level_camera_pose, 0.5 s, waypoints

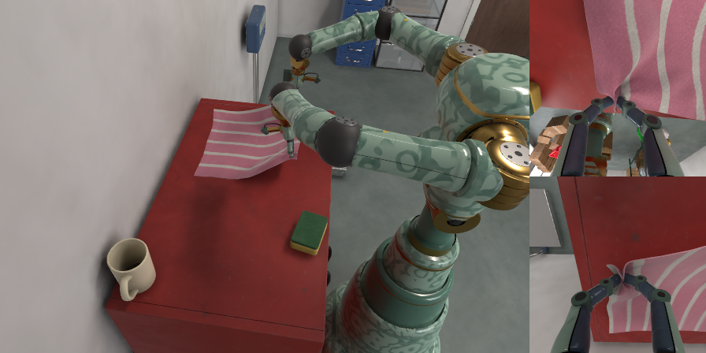R 97 677 958, -2 100 2, -8 1 -100, 0, tips 0 -1 95, 0 9 96. L 77 677 731, 17 99 0, 8 -1 100, 0, tips 0 3 97, 0 -8 97. Camera 1660, 1 73 69, 100 -1 0
R524669489498600502492501400000t500500500i500500500 L519669433517599500508499600000t500500500i500500500

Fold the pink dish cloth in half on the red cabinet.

R538647487482598510487508401000t500506497i500489495 L531647431491599510513491599000t500489494i500517492
